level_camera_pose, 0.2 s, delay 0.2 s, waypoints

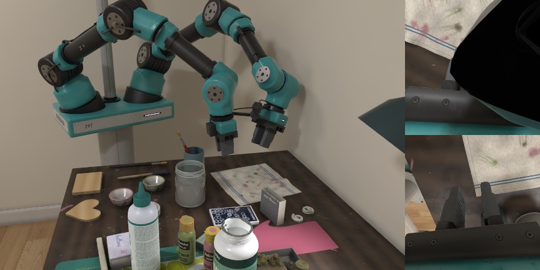R 74 419 953, 13 99 5, 34 0 -94, 25. L 190 410 987, -34 90 -26, -60 0 80, 25. Camera 1258, 0 37 93, 100 -1 0
R519605488513599505534500406025 L547602497466590474440500580025

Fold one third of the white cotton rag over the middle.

R519612488514599505534500406025 L547610497466590474440500580025
